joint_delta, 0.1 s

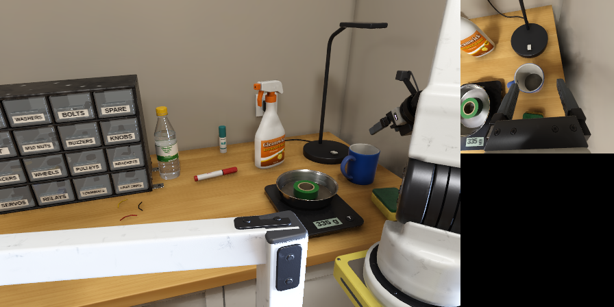R joints 45 20 122 91 32 -125, 511 -259 166, 74 0 -67, 0 -100 0, 63. Camera -119 298 455, 88 -20 -42, -24 -97 -4

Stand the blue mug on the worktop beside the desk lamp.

R502475510474501529505
